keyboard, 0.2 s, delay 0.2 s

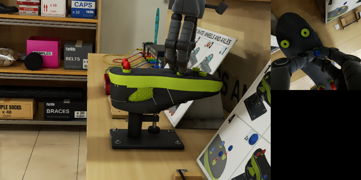R 116 148 825, -8 99 -6, -41 -9 -91, 2, tips 0 -15 176, 15 17 178, -15 2 175. Base. Camera 359, 2 26 97, 100 -7 0

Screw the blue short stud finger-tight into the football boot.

> d1 e8 x2
